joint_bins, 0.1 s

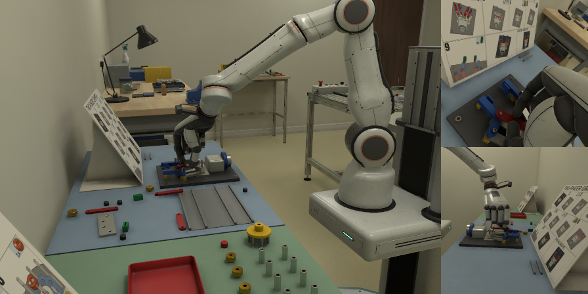R joints 24 6 119 -56 42 75, 532 -293 865, 9 3 -100, 25 -97 -1, 2, tips 25 50 154, 26 81 156, 9 64 88, -14 60 80, -31 60 72. Torso joints 387. Base. Camera 765 870 1264, -28 -92 -28, -96 30 -2

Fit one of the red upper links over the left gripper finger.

129 126 133 124 120 138 0 128 128 128 128 128 128 128 128 128 128 128 128 128 128 128 128 128 128 128
